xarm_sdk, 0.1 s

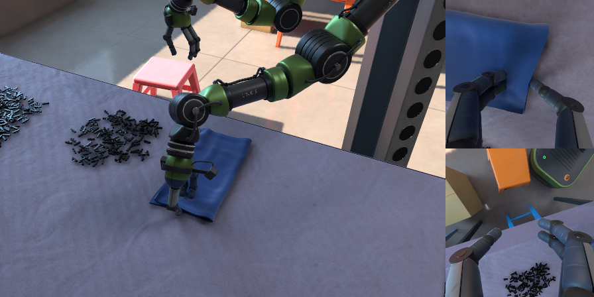R 560 -236 852, -9 13 -99, -56 81 16, 60, tips 0 -39 146, 12 38 146, -12 38 147. L 729 323 758, -5 -6 -100, 61 78 -8, 39, tips 0 26 144, 12 -29 146, -12 -29 146. Camera 927 1076 1536, -29 -73 -62, -94 35 3
right.set_servo_cartesian([560.4, -235.8, 852.1, 170.9, -0.1, -145.1])
right.set_gripper_position(404)
right.move_thumb(0.0, -39.2, 145.8)
right.move_index(11.5, 37.8, 146.4)
right.move_middle(-11.5, 38.0, 146.5)
left.set_servo_cartesian([728.7, 322.9, 757.9, -175.4, 0.1, 142.0])
left.set_gripper_position(260)
left.move_thumb(0.0, 26.4, 144.1)
left.move_index(11.5, -29.2, 146.0)
left.move_middle(-11.5, -29.3, 145.9)

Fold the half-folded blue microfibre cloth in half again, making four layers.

right.set_servo_cartesian([560.6, -235.4, 852.1, 170.8, -0.2, -145.1])
right.set_gripper_position(407)
right.move_thumb(0.0, -39.7, 145.8)
right.move_index(11.5, 37.7, 146.5)
right.move_middle(-11.5, 38.4, 146.5)
left.set_servo_cartesian([728.2, 323.0, 754.8, -174.8, 0.0, 142.0])
left.set_gripper_position(71)
left.move_thumb(0.0, 11.4, 140.1)
left.move_index(11.5, -15.2, 142.9)
left.move_middle(-11.5, -14.3, 142.8)
